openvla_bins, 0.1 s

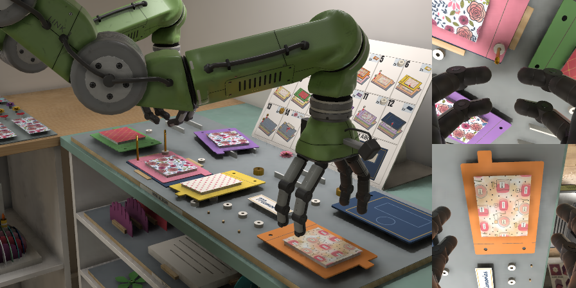R 161 102 913, -1 95 32, -82 18 -54, 111, tips 18 -64 147, 18 63 147, -18 63 147, -18 -64 147. L -106 -46 1368, 0 94 33, -84 -18 52, 23, tips 18 20 131, 18 -20 131, -18 -20 130, -18 19 131. Base. Camera 1277, 1 -95 -32

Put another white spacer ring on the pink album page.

128 128 128 128 128 128 224 128 128 128 128 128 128 128 128 128 128 128 128 123 122 143 129 132 129 48 128 128 128 128 128 128 128 128 128 128 128 128 128 128 128
